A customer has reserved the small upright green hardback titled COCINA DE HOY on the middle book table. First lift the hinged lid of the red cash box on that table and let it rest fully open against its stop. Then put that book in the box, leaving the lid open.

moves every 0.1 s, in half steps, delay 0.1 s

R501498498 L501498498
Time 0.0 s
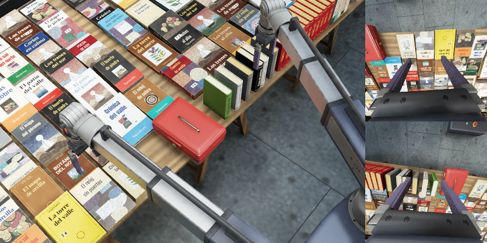C557 R564833530500600500433500425080e572770506 L422833432500600500433500425080e440770415

R498498499 L503498502
R496498500 L508498507503498499500
R490498501 L517498515506496497500
R485498503500500500497 L527498521510494494500
R478498506 L538496527513492494500
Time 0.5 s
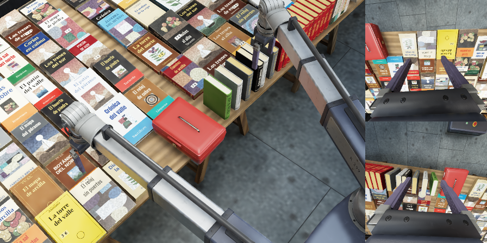C557 R562833530500600500433500425077e571770506 L424833434501600503435503424080e441770415

R474496508500502500497 L548494533516490493500
R470496508 L557492541517488491500
R466496506 L563490546519486491500
R463498508 L567488551522486490500
R460498509500502500495 L569486552525484489500
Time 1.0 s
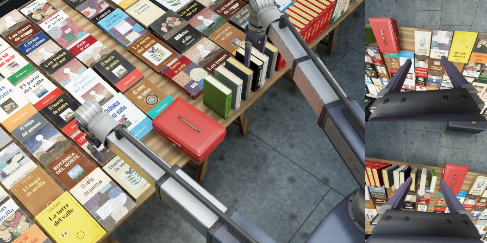C557 R554833533500600500433500426074e563770509 L439832445508598519445520419080e452770415

R458498512 L575482558526484487500
R457498514502502501497 L578478562527484486500
R454496515502502501500 L577474566527484486500
R452496514 L576470568527482486500
R455496513500502500500 L574468564526482487500
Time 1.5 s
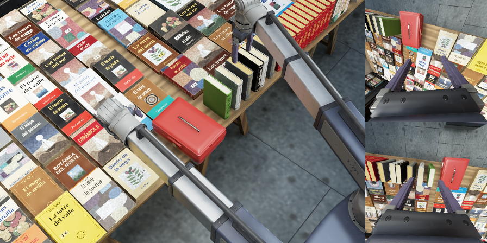C557 R544833536500600500431500427066e555770512 L456827460514591540459542419080e463770416

R458498512500502500495 L574466560526484487500
R459498511 L572464556526484487500
R462496510 L569464552525486489500
R464498509499502502500 L562466548522486490500
R468498507 L555468544519488491500
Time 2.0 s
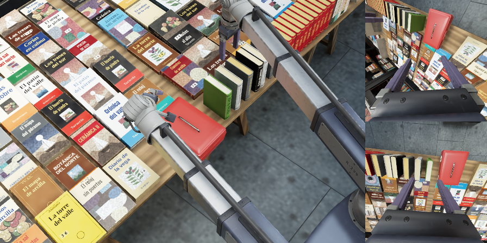C557 R533833539500600500431500428061e545770516 L474820475516578560475562426080e478770417

R473496507 L550470541517490491500
R477496507500500500497 L541472533516492493500
R483496506 L534478525513492494500
R487498502 L521486515
L512490507504498498500
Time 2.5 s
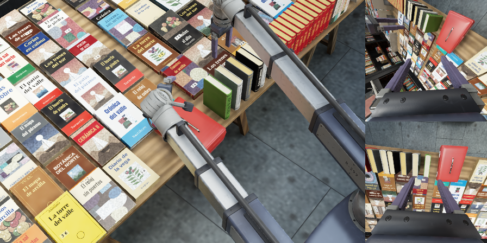C557 R527833542500600499430499428060e539770519 L485814484515569570485572432080e489770418

R497496498
L501496498
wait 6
R501500498 L501500498
R501506498e501510498 L501506498e503510499
R501518498e499520497 L501518498e501520498
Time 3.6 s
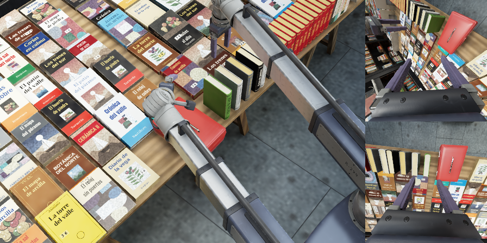C557 R527833542500600499430499428058e539771520 L486814484515568571486573433080e490771418

R501530498e499532497 L499528497e501532498
R499540497e499540497 L499540497e501540498
R499548497e499546497 L499548497e502546501
R499556497e499548497 L501556498e501548505
R501558498e500548500 L501558498e503548506
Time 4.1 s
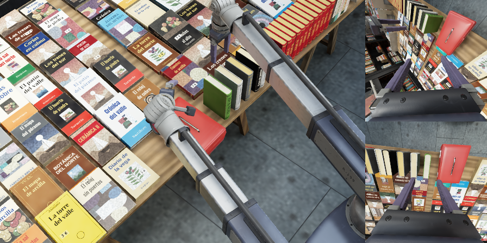C557 R527842542500600499430500428058e539779520 L486822484515569571486573433080e490779418

R501556498e500548500 L501552498e501548503
R501558498e500546500 L501550498e502546501
R501558498e498548499 L499550497e500548500
R501556498e498546499 L499550497e500546500
R500556500e498548499 L499550497e500548500
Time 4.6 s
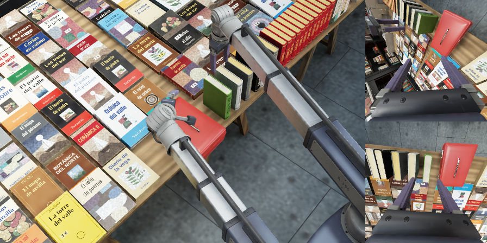C557 R527854542500600500430500428058e539791520 L486835484515570570486572432080e490791419

R498560499e498548499 L501554498e502548501
R499558497e499548497 L501552498e502548501
R499558497e499548497 L501552498e502548501
R501556498e501546498 L499548497e501546498
R501558498e501548498 L499550497e500548500
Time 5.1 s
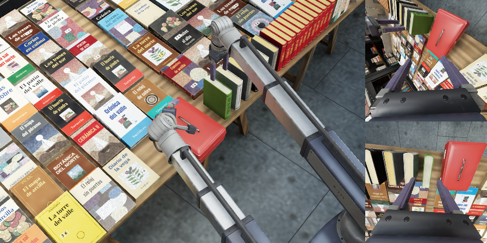C557 R527867542500600499430500428058e538804520 L486848484515570570486572432080e490804419

R501558498e501548498 L499552497e500548500
R501558498e499548497 L501552498e502548501
R501558498e499548497 L501552498e502548501
R501558498e499548497 L501550498e502548501
R499558497e498548499 L499550497e500548500
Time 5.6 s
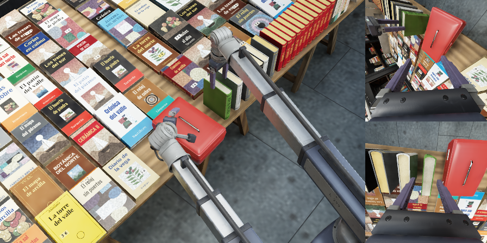C557 R527879542500600500430500428058e539816520 L486860484515570570486572432080e490816419

R498552499e498546499 L499546497e501546498
R500544500e498546499 L500538500e499546495
R501532498e501534498 L501526498e500534496
R501514498e501518498 L501512498e501518498
hold
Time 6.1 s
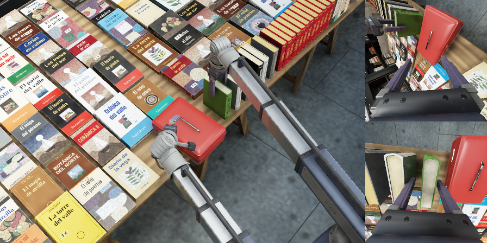C557 R527891542500600499430500428058e539828520 L486871485515568571486573433080e490828418

hold
R501496498500502500486
R500498496500502500460
R500498496500500500460
R499498497502500501460
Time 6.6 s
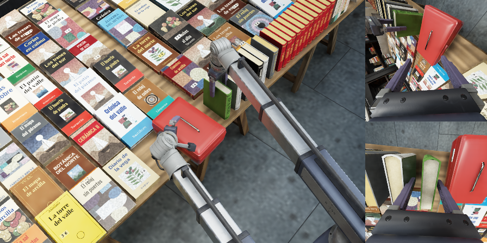C557 R527891541500600499430499429058e539828520 L486872484515569571486573433080e490828418

R500498500502500501460
R501498498500500500460
R501498498500500500461
hold
R500498500501500498500
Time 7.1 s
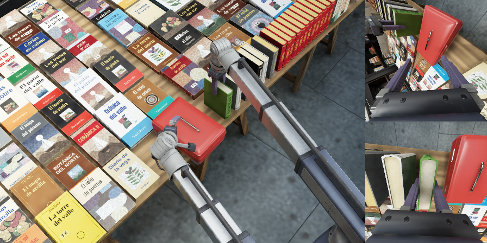C557 R527891541499600500430499429031e539828519 L486871484515569571486573433080e490828418

hold
hold
R501496498500500500500 L499496497
R501488498e500490500 L499486497e501490498
R501474498e500476500 L501472498e501476498
R499462497e500466500 L501462498e502466501
